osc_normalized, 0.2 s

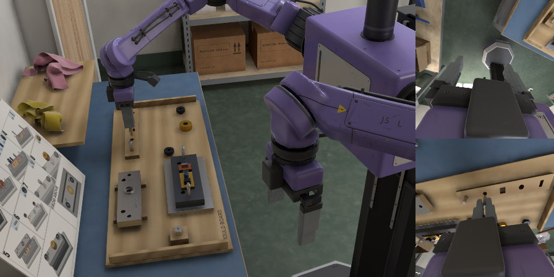R 541 -396 85, 0 0 -100, -23 -97 0, 9. L 402 286 269, 0 0 -100, 0 -100 0, 94. Base. Camera 707 806 837, -26 -78 -57, -94 35 -5

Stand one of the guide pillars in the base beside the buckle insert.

[-0.035, 0.167, 0.123, 0.000, -0.002, -0.120, 1.00, 0.000, 0.000, 0.000, 0.000, 0.000, 0.000, -1.00, 0.000, 0.000, 0.000]
